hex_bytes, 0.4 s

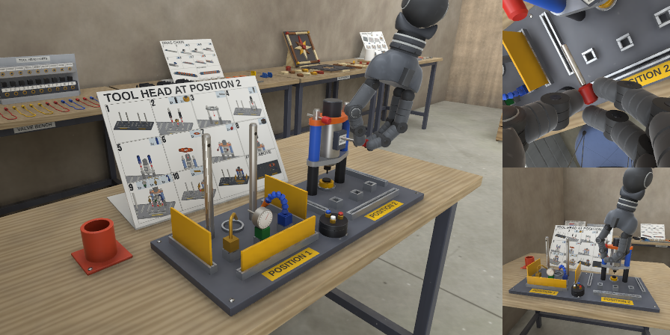R 235 231 760, -30 95 -1, 94 30 17, 3, tips 0 -14 176, 15 15 178, -15 7 175. Base. Camera 1213, 0 36 93, 100 0 0

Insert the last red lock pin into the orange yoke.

B94A0360B9DD83784BFFF800800800800800800800800800801801804
